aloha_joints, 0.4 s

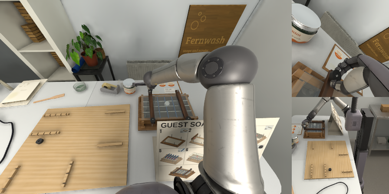R joints 137 6 23 95 101 35 -91, 583 -83 101, -1 0 -100, 96 -29 -1, 18, tips 12 25 104, 20 57 105, 5 55 105, -8 34 52. Torso joints 841. Base. Head -6 49. Camera 128 -9 562, 66 -6 -75, -10 -100 0
[2.393, 0.111, 0.399, 1.660, 1.760, 0.603, -1.585, 0.23, 0.012, 0.025, 0.104, 0.020, 0.057, 0.105, 0.005, 0.055, 0.105, -0.008, 0.034, 0.052, 0.841, 0.000, 0.000, 0.000, -0.098, 0.850]

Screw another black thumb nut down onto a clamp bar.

[2.219, -0.132, 0.383, 1.240, 2.189, 1.214, -1.108, 0.04, 0.016, 0.053, 0.092, 0.018, 0.043, 0.101, 0.004, 0.041, 0.099, -0.008, 0.034, 0.050, 0.842, 0.000, 0.000, 0.000, -0.098, 0.849]
